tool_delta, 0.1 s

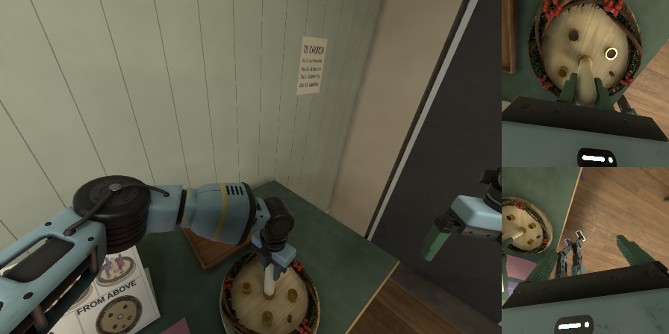R 391 311 214, 0 100 0, 95 0 -30, 110. L 57 518 328, 0 100 0, 72 0 -69, 31. Base. Head 0 29. Camera 663, 0 48 88, 100 0 0

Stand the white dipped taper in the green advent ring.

R500500501500500500500 L500500500500500500519 B500500500 E500500
